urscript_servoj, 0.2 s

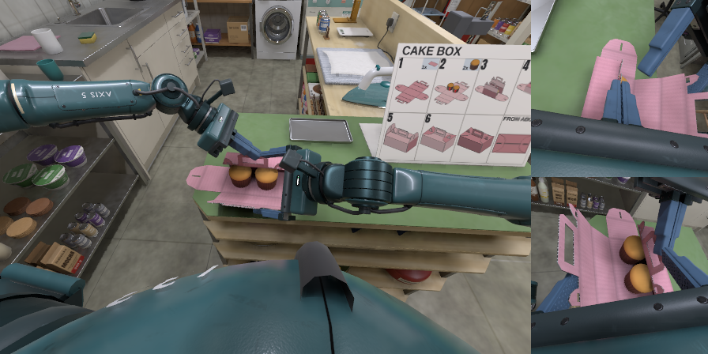R joints 75 34 -93 125 -138 37 -2, 384 77 979, 30 79 -54, 84 6 54, 110. L joints 92 57 -103 105 -49 44 -60, 458 113 987, 6 -77 -64, -100 -7 0, 0. Torso joints 404. Base. Head 12 49. Camera 105 16 1328, 64 13 -76, 20 -98 0
servoj([1.3095, 0.5977, -1.6217, 2.1757, -2.4109, 0.6421, -0.0336]) # right
rq_move(1) # right
servoj([1.6006, 0.9943, -1.7963, 1.8322, -0.8606, 0.7638, -1.0476]) # left
rq_move(254) # left
set_torso([0.404])
set_base([0.000, 0.000, 0.0000])
set_head([0.2009, 0.8607])

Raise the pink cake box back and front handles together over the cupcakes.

servoj([1.3533, 0.5909, -1.6216, 2.1427, -2.3390, 0.6204, -0.0674]) # right
servoj([1.6000, 0.9933, -1.7967, 1.8313, -0.8603, 0.7636, -1.0473]) # left
rq_move(255) # left
set_base([0.000, 0.000, 0.0001])
set_head([0.2020, 0.8606])
